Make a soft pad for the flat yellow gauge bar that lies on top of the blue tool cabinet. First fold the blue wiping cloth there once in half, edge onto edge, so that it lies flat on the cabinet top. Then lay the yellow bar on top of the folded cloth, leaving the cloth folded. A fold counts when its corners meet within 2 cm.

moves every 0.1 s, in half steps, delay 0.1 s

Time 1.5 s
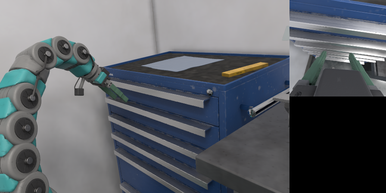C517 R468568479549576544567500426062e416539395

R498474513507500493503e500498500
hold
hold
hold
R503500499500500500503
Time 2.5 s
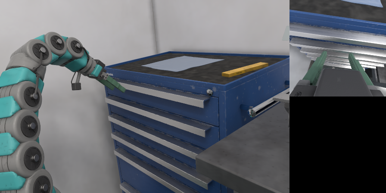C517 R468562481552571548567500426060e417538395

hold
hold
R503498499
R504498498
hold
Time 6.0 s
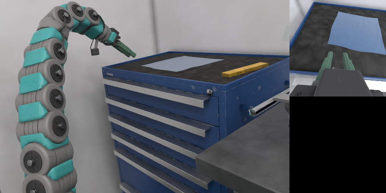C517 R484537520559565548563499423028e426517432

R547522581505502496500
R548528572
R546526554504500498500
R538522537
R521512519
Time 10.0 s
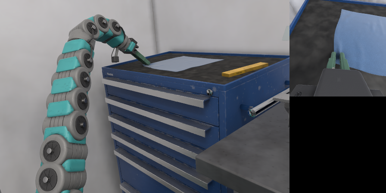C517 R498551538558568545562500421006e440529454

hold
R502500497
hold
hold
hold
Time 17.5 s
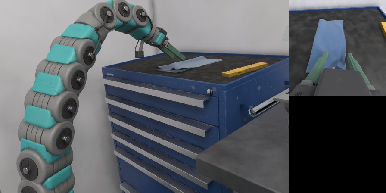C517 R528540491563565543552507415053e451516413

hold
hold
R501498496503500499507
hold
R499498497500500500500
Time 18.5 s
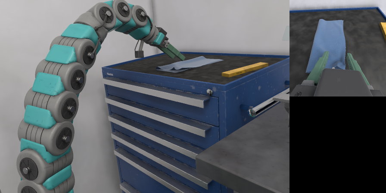C517 R528540491563565543552506415050e451516413

R496528481488496500500
R497526479493498500500e504504479
R500522474e504504472
R503518471
R505512467
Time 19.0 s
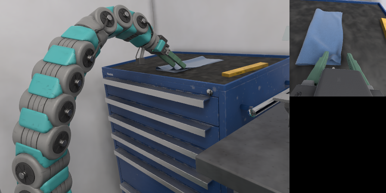C517 R528548486563567540554500416050e452517409

R508508467
R512504467
R512500467
R512498467
R515496467
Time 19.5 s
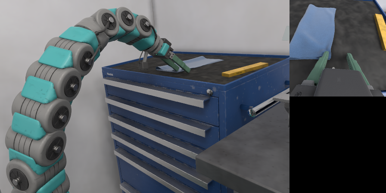C517 R530550477562567540554500416050e452517401

R515490469
R514484475
R507486486
hold
hold
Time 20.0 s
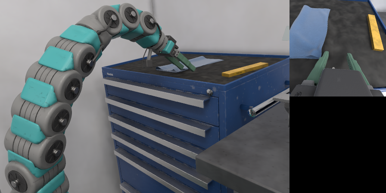C517 R533547471562567540554500416050e454517397

hold
R524478482
R549458465501502498503
R571462458501504498500
R587470459501504498505
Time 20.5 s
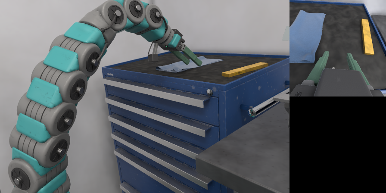C517 R540541467563567540554500416050e457516396

R597484461502506497500
R601494463
R603502467501506496500
R603510474501508496503
R591522486501506496500
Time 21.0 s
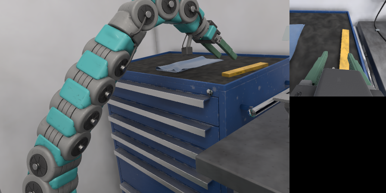C517 R567539457565566538550501414058e473521403

R574528496501504496500e549540542
R542520499499504497500
R514506500
R501500498
hold
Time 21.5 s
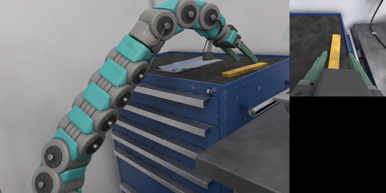C517 R580543457567565537548500412058e484529412

hold
hold
R500502500
R499502502
hold
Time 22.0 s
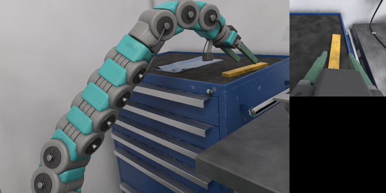C517 R580544457567565536548500412058e484528412

hold
hold
R503514507500500500495
R506528516500500500494
R507528512
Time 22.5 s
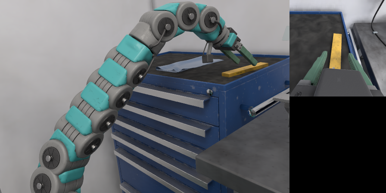C517 R580546459567565536548500412058e484529411

R501522503502500501504
hold
R499498494501500498500
hold
R498500499500500500460
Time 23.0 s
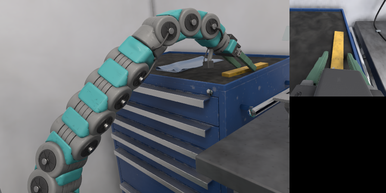C517 R581550460568564536548500412052e484529408

R498500499500500500460
R498500499500500500460
R499498497
R501498498502500501460
R498498499500500500460
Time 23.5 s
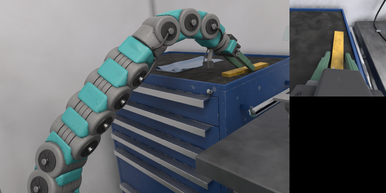C517 R581550460568564536548500412041e484529408

hold
R498500499500500500500
R499498497
R499494497
R498488499
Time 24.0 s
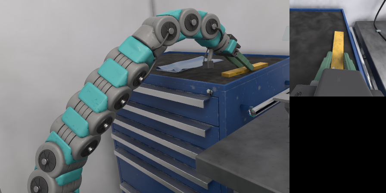C517 R581550460567564536548500412032e484529408

R495478497
R493470493
R493478493
R497492498
hold
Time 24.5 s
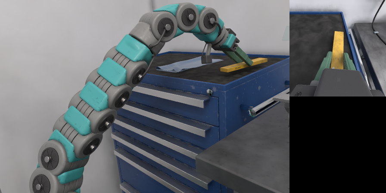C517 R580546459567564536547500412032e483528411

hold
hold
hold
R498496496
hold
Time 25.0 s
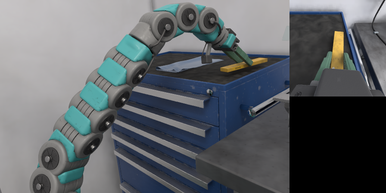C517 R580546459567564536548500412032e483528411

hold
R499498497
hold
hold
R476486522500498500500
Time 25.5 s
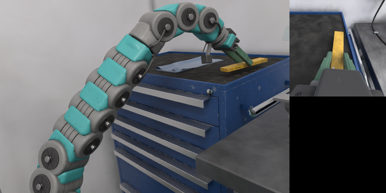C517 R580546459567564536548500412032e483528411

R451474549
R438472569500496500500
R437480578500494500500
R438486584
R438490584503496499500
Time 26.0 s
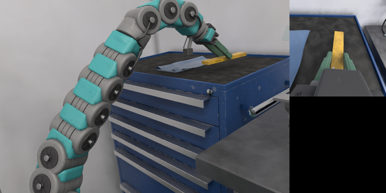C517 R566541475566565538550499414032e476525418

R440496585503494499500
R441500583500494500500
R444506585500494500500
R448512583500494500500
R459518566
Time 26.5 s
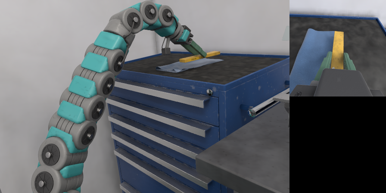C517 R550542500564565541554499416032e467525432

R471520548503496499500
R483520530
R490518515
R496518507
R499510502
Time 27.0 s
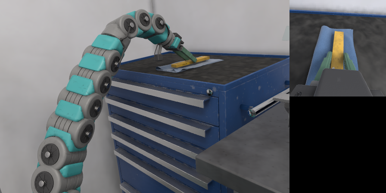C517 R544548511564564543556500417032e464526437

R499504497
hold
hold
hold
R499498497500500500519
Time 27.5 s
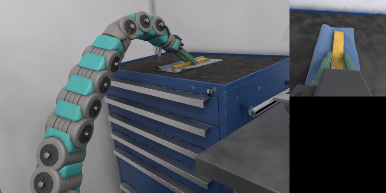C517 R544550511563564543556500417032e464526436

R499498497
hold
hold
hold
hold
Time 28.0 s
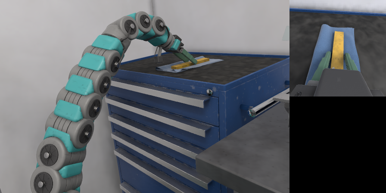C517 R544549511564564543556500417043e464526436

hold
hold
R499496497
R494482494
R486468488501500498500
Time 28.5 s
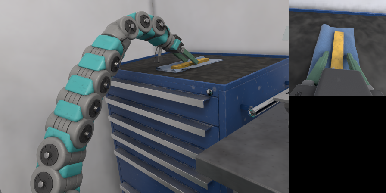C517 R544549511563564543556500417051e464526436

R474452478502500497500
R459444468502500497500
R441446459
R428452450
R423460442
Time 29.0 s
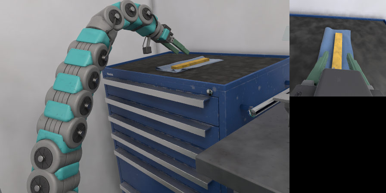C517 R532536504565562544556500417051e456521430

R420468443498500503500
R425474446497500505500e459478449
R438484457
R464490474
R489496491498500503500
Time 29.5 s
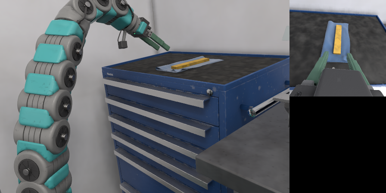C517 R513529490564563543556500417051e443513413

hold
hold
hold
hold
hold
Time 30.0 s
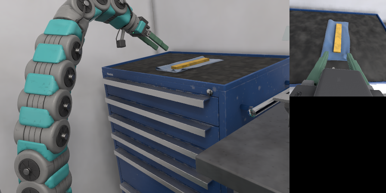C517 R513529490563564543556500417051e443513413

hold
hold
hold
hold
R499498497
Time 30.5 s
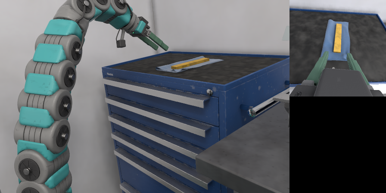C517 R513529490563564543556500417051e443513413

hold
hold
hold
hold
hold
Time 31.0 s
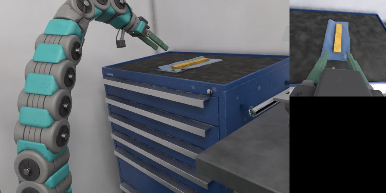C517 R513529490563564543556500417051e443513413

hold
hold
hold
hold
hold
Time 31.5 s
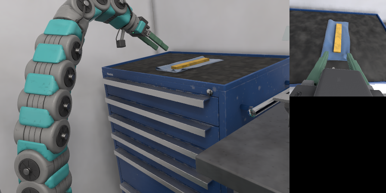C517 R513529490563564543556500417051e443513413

done
